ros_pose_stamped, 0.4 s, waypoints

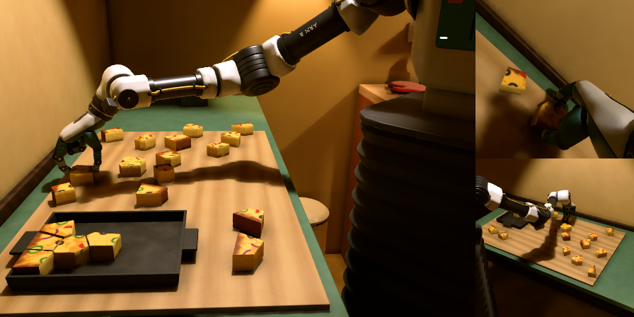R 439 -677 47, 0 0 -100, 85 -53 0, 46, tips 15 14 124, 24 76 126, 6 76 125, -10 40 61, -21 40 55. Base. Camera 836 265 439, -65 -67 -36, -72 69 1
pose: {position: {x: 0.4386, y: -0.6765, z: 0.0473}, orientation: {x: 0.876, y: 0.483, z: 0.000, w: 0.001}}
gripper: {position: 0.0464}
thumb: {thumb_x: 0.0151, thumb_y: 0.0145, thumb_z: 0.1242}
index: {index_x: 0.0240, index_y: 0.0758, index_z: 0.1256}
middle: {middle_x: 0.0065, middle_y: 0.0759, middle_z: 0.1253}
ring: {ring_x: -0.0095, ring_y: 0.0402, ring_z: 0.0611}
little: {little_x: -0.0207, little_y: 0.0397, little_z: 0.0547}
base: {forward: 0.0000, left: 0.0000, turn_left: 0.000}

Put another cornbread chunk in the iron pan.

pose: {position: {x: 0.4400, y: -0.6736, z: 0.0734}, orientation: {x: 0.871, y: 0.491, z: 0.000, w: 0.000}}
gripper: {position: 0.0314}
thumb: {thumb_x: 0.0153, thumb_y: 0.0241, thumb_z: 0.1233}
index: {index_x: 0.0236, index_y: 0.0713, index_z: 0.1245}
middle: {middle_x: 0.0063, middle_y: 0.0701, middle_z: 0.1236}
ring: {ring_x: -0.0095, ring_y: 0.0402, ring_z: 0.0581}
little: {little_x: -0.0206, little_y: 0.0397, little_z: 0.0527}
